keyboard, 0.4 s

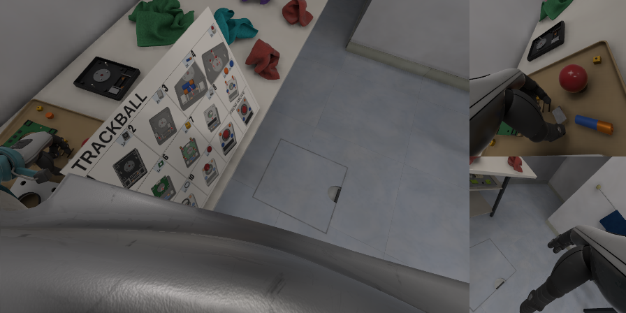R 482 373 154, 0 100 0, 26 0 97, 96, tips 15 -12 123, 21 106 124, 4 106 125. L -436 523 222, 0 100 2, 20 2 -98, 27, tips 15 -17 124, 16 -76 126, 6 -44 74. Base. Head 15 66. Camera 562, 0 91 41, 100 0 0

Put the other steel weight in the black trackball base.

L> f14 w1
